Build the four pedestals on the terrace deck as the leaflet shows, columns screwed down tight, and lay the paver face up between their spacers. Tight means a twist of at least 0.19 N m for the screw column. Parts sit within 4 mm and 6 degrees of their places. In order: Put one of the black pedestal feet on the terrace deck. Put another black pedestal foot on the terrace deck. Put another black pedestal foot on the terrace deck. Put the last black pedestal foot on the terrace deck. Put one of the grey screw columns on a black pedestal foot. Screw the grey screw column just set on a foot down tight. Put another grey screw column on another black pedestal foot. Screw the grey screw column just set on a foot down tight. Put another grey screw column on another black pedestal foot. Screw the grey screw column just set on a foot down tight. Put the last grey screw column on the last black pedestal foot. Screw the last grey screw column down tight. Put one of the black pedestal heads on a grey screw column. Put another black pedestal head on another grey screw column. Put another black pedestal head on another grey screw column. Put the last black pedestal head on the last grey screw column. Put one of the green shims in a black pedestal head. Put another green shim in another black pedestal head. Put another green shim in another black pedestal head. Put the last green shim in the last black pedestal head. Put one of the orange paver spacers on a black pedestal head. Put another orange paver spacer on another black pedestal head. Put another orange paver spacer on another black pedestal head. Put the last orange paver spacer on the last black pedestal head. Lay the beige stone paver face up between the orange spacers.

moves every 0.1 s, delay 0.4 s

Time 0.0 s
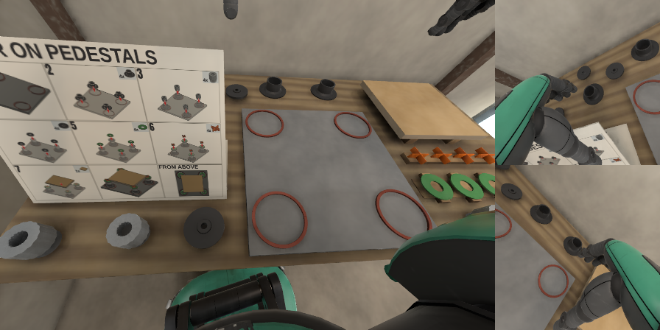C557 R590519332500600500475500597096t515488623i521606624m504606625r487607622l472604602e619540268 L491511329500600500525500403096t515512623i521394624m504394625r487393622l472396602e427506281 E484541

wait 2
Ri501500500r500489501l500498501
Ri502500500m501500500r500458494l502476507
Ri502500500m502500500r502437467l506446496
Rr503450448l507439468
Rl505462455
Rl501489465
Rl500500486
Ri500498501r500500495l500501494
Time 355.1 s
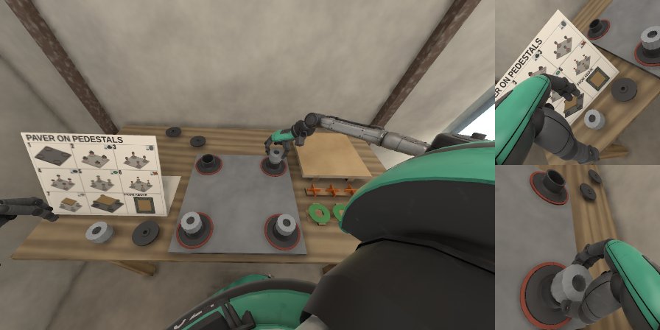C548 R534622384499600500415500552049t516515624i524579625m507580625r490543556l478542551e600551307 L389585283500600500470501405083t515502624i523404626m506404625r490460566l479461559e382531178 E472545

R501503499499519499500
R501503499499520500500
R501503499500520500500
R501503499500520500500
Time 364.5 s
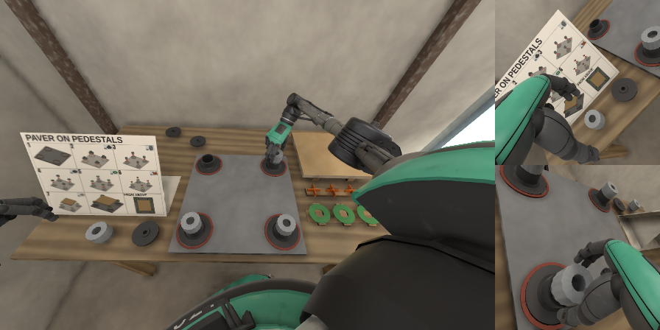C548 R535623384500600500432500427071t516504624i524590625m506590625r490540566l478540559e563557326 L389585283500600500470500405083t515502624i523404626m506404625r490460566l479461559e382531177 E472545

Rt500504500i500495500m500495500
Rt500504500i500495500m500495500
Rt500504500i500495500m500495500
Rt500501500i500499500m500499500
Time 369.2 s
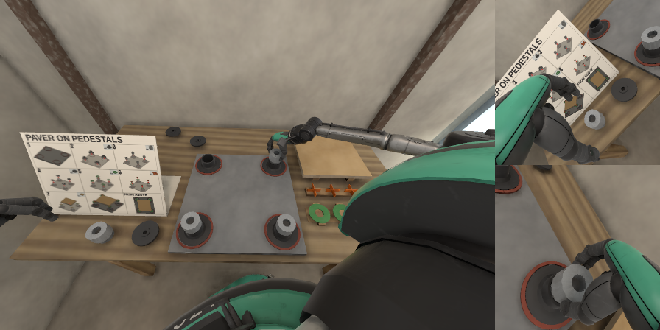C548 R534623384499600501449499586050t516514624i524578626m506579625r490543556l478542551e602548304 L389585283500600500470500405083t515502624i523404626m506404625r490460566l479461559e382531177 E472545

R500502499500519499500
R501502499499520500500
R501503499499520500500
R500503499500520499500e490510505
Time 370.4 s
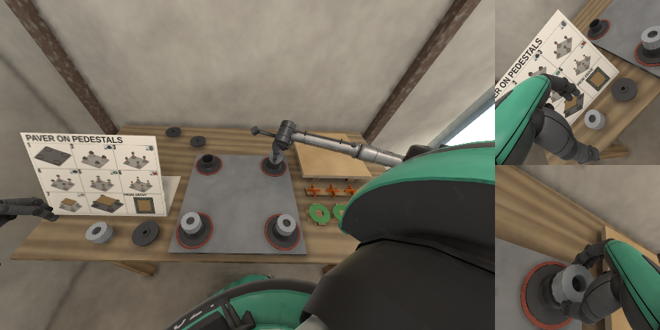C548 R534624384500600500532500595050t515514624i524578625m506579625r490543556l478542551e593560308 L389586283500600500470500405083t515502624i523404626m506404625r490460566l479461559e382531177 E472545

R500503498499520500500
R500502498499520499500
R500503499499519499500
R500503499499519500500
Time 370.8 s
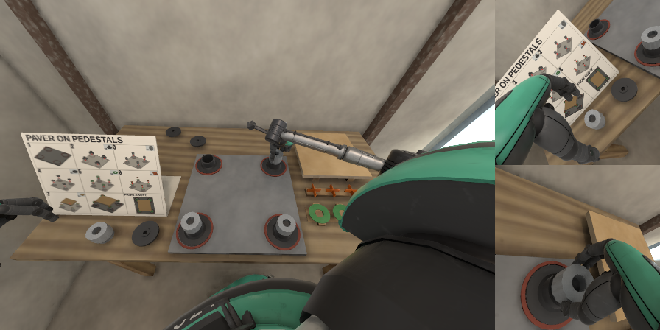C548 R534624384500600501557500582050t516514624i524578625m506579625r490543556l478542551e587565310 L389586283500600500470500405083t515502624i523404626m506404625r490460566l479461559e382531177 E472545

R500502498500519500500
R500503498500517500500
R500503498499513500500
R500502498499510500500
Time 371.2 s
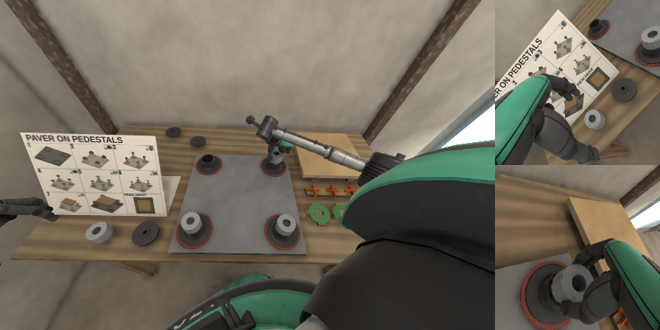C548 R534624384500600500578500563050t516514624i524578625m506579625r490543556l478542551e580570312 L389586283500600500470500405083t515502624i523404626m506404625r490460566l479461559e382531177 E472545

R500502498499507500500
Rt501534492
hold
hold
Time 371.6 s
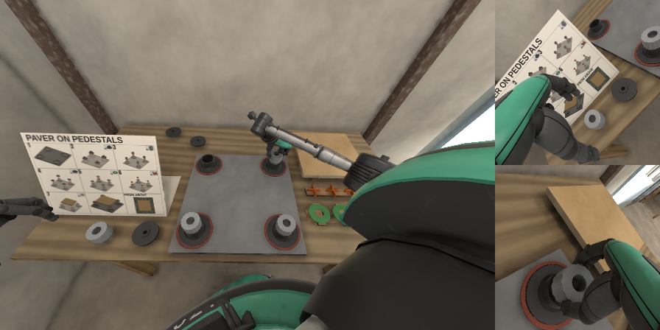C548 R534624384500600501590500543050t516514624i524578625m506579625r490543556l478542551e573572314 L389586283500600500470500405083t515502624i523404626m506404625r490460566l479461559e382531177 E472545

Rt500517498i499491499m500491499
Rt500501500i500500501m500499500
Rt500499500i500501500m500501500
Rt500499500i500501500m500502500
Rt500499500i500502500m500502500
Rt500498500i500502500m500502500
R500500500t499492500i499508500m500508500r500500503l501498502
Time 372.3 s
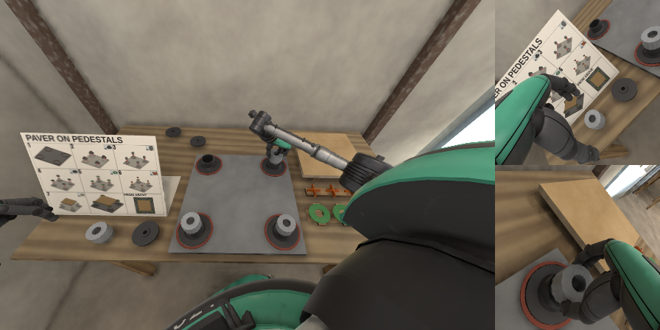C548 R534624384500600500593500537051t516513624i524579626m506579625r490543556l478542551e572573314 L389586283500600500470500405083t515502624i523404626m506404625r490460566l479461559e382531177 E472545

Rt499489500i499513500m500512500r500499504l500499503
Rt499492500i499509500m500509500r500498507l501498505
Rm500504500l500499503
Rr499501503
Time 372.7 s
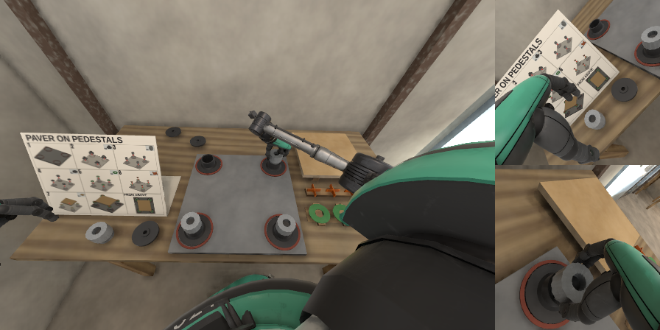C548 R534624384500600500593500537056t517511624i525582626m507582625r490543556l478542551e572573314 L389585283500600500470500405083t515502624i523404626m506404625r490460566l479461559e382531177 E472545

Rr500500502l500500502
Rr500500502
Rr500499502
R500499500l500500502
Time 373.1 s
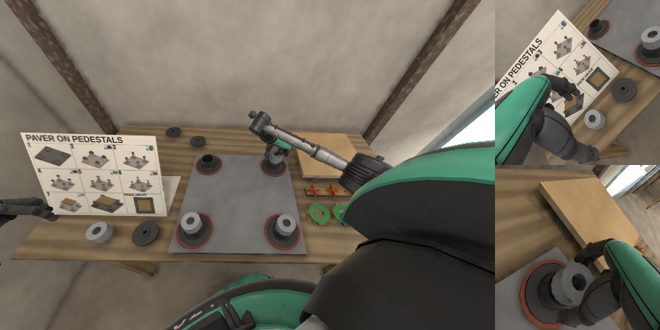C548 R534624384500600500593500537077t515501625i523593626m507593625r490541563l479540556e572573314 L389585283500600500470500405083t515502624i523404626m506404625r490460566l479461559e382531177 E472545

R500498500
hold
R500498500l500499501
hold
hold
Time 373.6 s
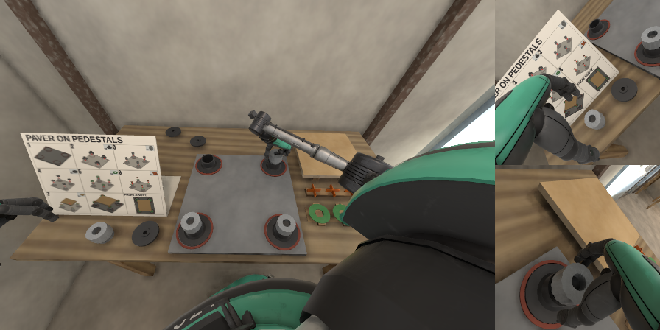C548 R534624384500600500593500537077t515501624i523593626m507593625r490541566l478540559e572573314 L389585283500600500470500405083t515502624i523404626m506404625r490460566l479461559e382531177 E472545

Rl501500500
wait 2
R500500500500496500500
R500500500500491500500
R500500499500484500500e516493498
R500500499500478500500
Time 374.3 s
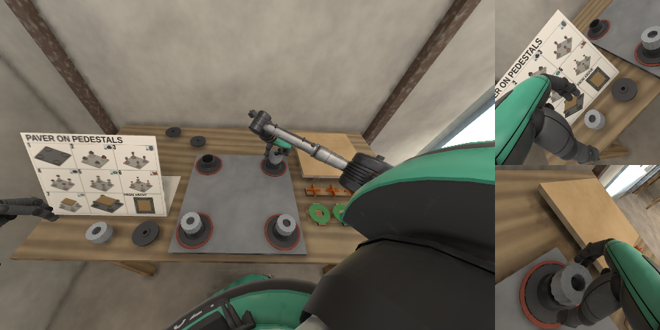C548 R534624384500600500593500537077t515501624i523593626m507593625r490540566l479539560e572573314 L389585283500600500470500405083t515502624i523404626m506404625r490460566l479461559e382531177 E472545

R501499500500474500500
R500499500500470500500
R500500500500468500500
R501499500500468500500
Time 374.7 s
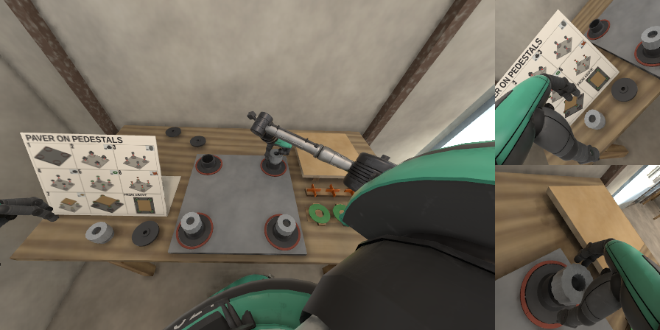C548 R534624384500600500587500549077t515501624i523593626m507593625r490540566l479539560e575571314 L389586283500600500470500405083t515502624i523404626m506404625r490460566l479461559e382531177 E472545

R500499500500468501500
R500499500500468501500
R500500500500469501500
R501499500500469501500
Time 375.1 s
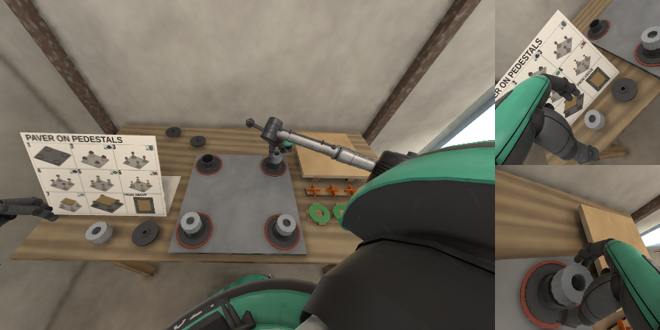C548 R534624384501600500559500581077t515501624i523593626m507593625r490540566l479539560e586566310 L389585283500600500470501405083t515502624i523404626m506404625r490460566l479461559e382531177 E472545

R500499500500468501500
R500500501500468501500
R501500501500468501500
R501499500500468501500
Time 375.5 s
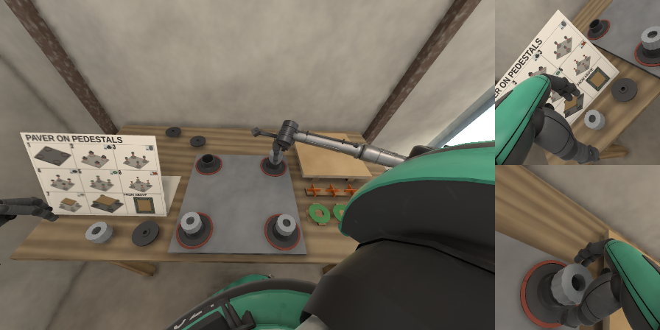C548 R534624384501600500516500599077t515501624i523593626m507593625r490540566l479539560e596558307 L389585283500600500470501405083t515502624i523404626m506404625r490460566l479461559e382531177 E472545

R501499501500469501500
R501500501500469501500
R501499501500468500500
R500499501500468500500
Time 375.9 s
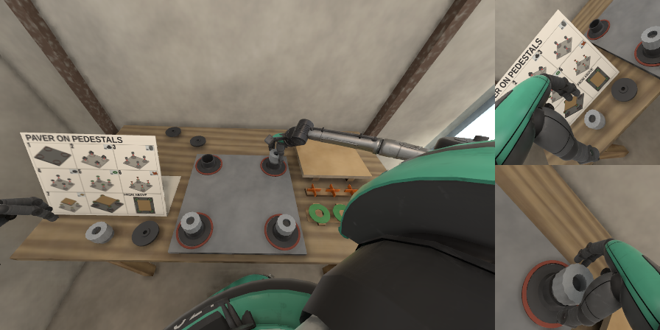C548 R534624383501600500469501595077t515501624i523593626m507593625r490540566l479539560e601551304 L389585283500600500470500405083t515502624i523404626m506404625r490460566l479461559e382531177 E472545

R499499501500468501500
R499499501500468501500
R500499500500468501500e484513511
R500500500500467500500
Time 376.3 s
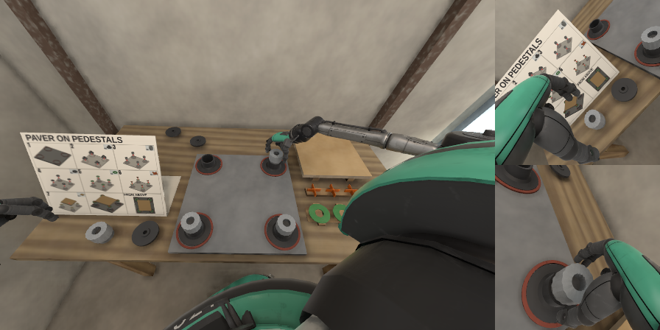C548 R535624383501600500429501571077t515501624i523593626m507593625r490540566l479539560e602548305 L389585283500600500470500405083t515502624i523404626m506404625r490460566l479461559e382531177 E472545

R500500500500467500500
R500500499500468500500
R500500500500468500500
R500501500500468499500
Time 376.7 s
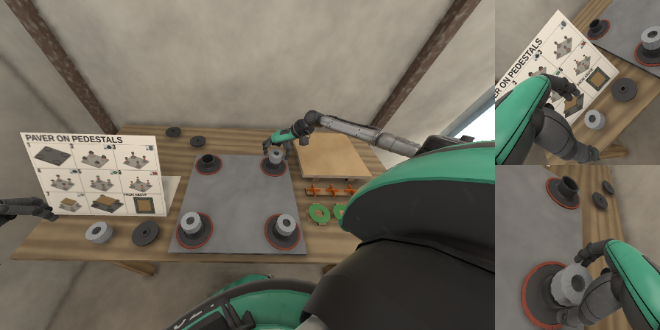C548 R534623384500600500405500531077t515501624i523593626m507593625r490540566l479539560e596554308 L389585283500600500470500405083t515502624i523404626m506404625r490460566l479461559e382531177 E472545

R499500500500468499500
R500500500500469499500
R500500500500472499500
R500500500500475499500
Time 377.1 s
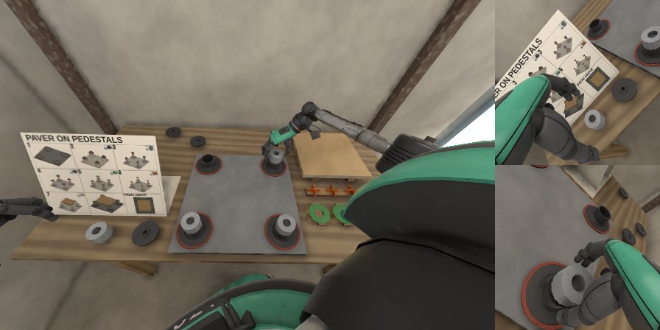C548 R534623384499600500401499483077t515501624i523593626m507593625r490540566l479539560e586559315 L389585283500600500470500405083t515502624i523404626m506404625r490460566l479461559e382531177 E472545

R501500500500481499500
R501500500500488499500
R501500500500494499500
hold
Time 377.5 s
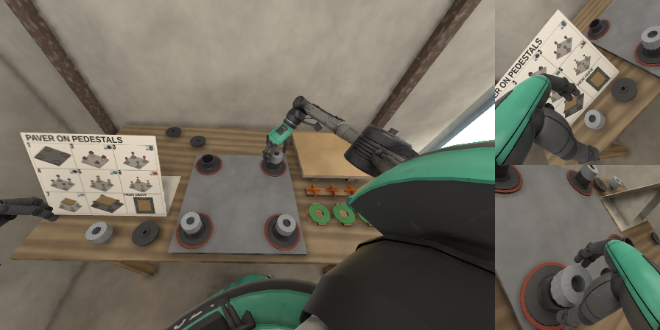C548 R534623383499600500418499442077t515501624i523593626m507593625r490540566l479539560e571559323 L389585283500600500470500405083t515502624i523404626m506404625r490460566l479461559e382531177 E472545

hold
hold
Rt500503500i500499500m500497500
Rt500505500i500497500m500495500
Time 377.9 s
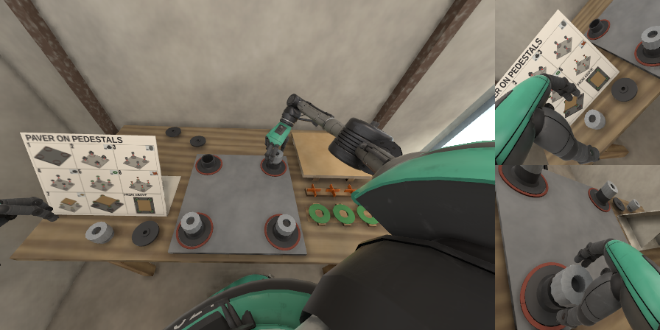C548 R534624383499600499432499427077t515501624i523593626m507593625r490540566l479539560e563557326 L389585283500600500470500405083t515502624i523404626m506404625r490460566l479461559e382531177 E472545

Ri500496500
Rt500505500m500495500
Rt500504500i500496500m500495500
Rt500504500m500495500
Rt500504500i500496500m500495500
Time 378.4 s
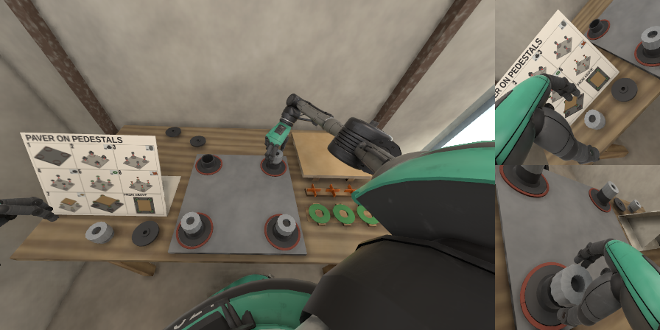C548 R534623384500600500432500427071t515504624i523591626m507589625r490540566l479539560e563557326 L389585283500600500470500405083t515502624i523404626m506404625r490460566l479461559e382531177 E472545

Rt500504500i500496500m500495500
Rt500504500m500495500
Rt500499500i500496500m500495500
Ri500496500m500499500
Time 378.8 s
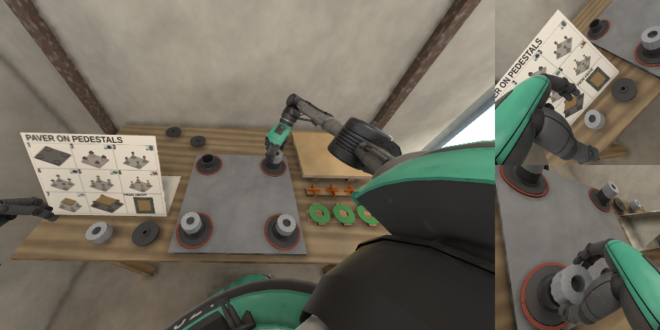C548 R534624384500600500432500427061t515509624i523586626m506583626r490540566l479539560e563557326 L389585283500600500470500405083t515502624i523404626m506404625r490460566l479461559e382531177 E472545

Ri500496500
Ri500495500
Ri500495500
Rt500506500i500498500m500497499
Rt501519498i500493499m500491498r500500498l500500498
R500500500500503500500t502531494i499487497m499486496r500500497
